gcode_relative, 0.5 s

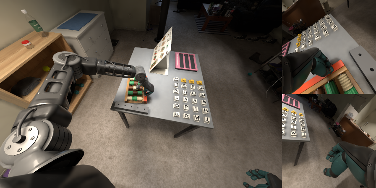R 465 -324 180, 0 0 -100, 99 -16 0, 31, tips 15 24 124, 24 70 125, 6 70 125, -10 40 66. L 517 311 58, -19 19 -96, -66 70 27, 0, tips 13 -44 124, 22 -45 123, 4 -48 123, -10 -43 56. Base. Head 46 57. Camera 209 50 694, 38 39 -84, 72 -70 0

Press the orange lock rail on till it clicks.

T1 G91 G1 X0.0 Y0.0 Z0.0 A0.0 B0.0 C0.0 S30.9
T2 G91 G1 X-0.8 Y-3.0 Z30.5 A0.0 B-1.3 C1.0 S0.6
